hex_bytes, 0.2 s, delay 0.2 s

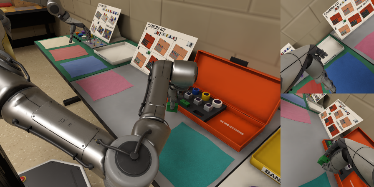R 133 488 644, -1 100 0, 14 1 99, 17, tips 16 34 134, 26 68 135, 7 67 136, -11 46 60. L -388 406 1228, 0 100 0, -85 0 -53, 104, tips 9 10 133, 25 -112 135, 6 -113 135, -11 -113 131. Base. Camera 585, 0 56 83, 100 0 0

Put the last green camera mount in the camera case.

70C87780B7FE8029AAF8D800800800800800800800800800800800800800800800800800800000800800800800800800800800800800800800800800800
